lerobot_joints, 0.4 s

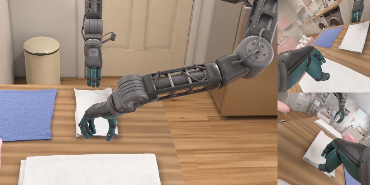R joints 18 70 -75 107 47 -5 -3, 336 -245 53, 9 10 -99, 61 78 14, 29, tips 15 25 124, 21 68 125, 4 69 125, -12 69 122. L joints 48 27 -57 63 81 -57 -53, 614 132 157, 0 1 -100, -34 94 1, 38, tips 15 -20 124, 21 -73 125, 4 -73 125, -13 -74 122. Torso joints 534. Base. Camera 1266 932 968, -60 -60 -54, -74 67 7
{"right_j1.pos": 18.2, "right_j2.pos": 69.6, "right_j3.pos": -74.7, "right_j4.pos": 107.1, "right_j5.pos": 47.1, "right_j6.pos": -5.1, "right_j7.pos": -3.2, "right_grip.pos": 30, "right_thumb_x.pos": 14.9, "right_thumb_y.pos": 24.9, "right_thumb_z.pos": 124.5, "right_index_x.pos": 20.9, "right_index_y.pos": 68.3, "right_index_z.pos": 125.2, "right_middle_x.pos": 4.1, "right_middle_y.pos": 68.5, "right_middle_z.pos": 125.4, "right_ring_x.pos": -12.2, "right_ring_y.pos": 68.9, "right_ring_z.pos": 121.7, "left_j1.pos": 47.8, "left_j2.pos": 26.9, "left_j3.pos": -56.5, "left_j4.pos": 63.2, "left_j5.pos": 81.0, "left_j6.pos": -57.0, "left_j7.pos": -52.5, "left_grip.pos": 40, "left_thumb_x.pos": 15.3, "left_thumb_y.pos": -19.9, "left_thumb_z.pos": 124.4, "left_index_x.pos": 20.9, "left_index_y.pos": -73.3, "left_index_z.pos": 125.2, "left_middle_x.pos": 4.0, "left_middle_y.pos": -73.2, "left_middle_z.pos": 124.9, "left_ring_x.pos": -12.6, "left_ring_y.pos": -74.3, "left_ring_z.pos": 121.6, "t1.pos": 533.7, "forward.pos": 0.0, "left.pos": 0.0, "turn_left.pos": 0.0}

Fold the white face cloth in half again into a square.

{"right_j1.pos": 23.9, "right_j2.pos": 69.8, "right_j3.pos": -81.4, "right_j4.pos": 106.1, "right_j5.pos": 50.3, "right_j6.pos": -2.9, "right_j7.pos": -5.9, "right_grip.pos": 30, "right_thumb_x.pos": 15.3, "right_thumb_y.pos": 24.9, "right_thumb_z.pos": 123.8, "right_index_x.pos": 21.1, "right_index_y.pos": 68.9, "right_index_z.pos": 125.3, "right_middle_x.pos": 4.2, "right_middle_y.pos": 68.8, "right_middle_z.pos": 125.2, "right_ring_x.pos": -12.7, "right_ring_y.pos": 68.4, "right_ring_z.pos": 121.6, "left_j1.pos": 48.0, "left_j2.pos": 27.1, "left_j3.pos": -56.1, "left_j4.pos": 62.4, "left_j5.pos": 81.7, "left_j6.pos": -57.8, "left_j7.pos": -54.1, "left_grip.pos": 40, "left_thumb_x.pos": 15.3, "left_thumb_y.pos": -19.7, "left_thumb_z.pos": 124.3, "left_index_x.pos": 21.0, "left_index_y.pos": -73.7, "left_index_z.pos": 125.1, "left_middle_x.pos": 4.0, "left_middle_y.pos": -74.0, "left_middle_z.pos": 125.1, "left_ring_x.pos": -13.0, "left_ring_y.pos": -74.8, "left_ring_z.pos": 122.2, "t1.pos": 533.7, "forward.pos": 0.0, "left.pos": 0.0, "turn_left.pos": 0.0}
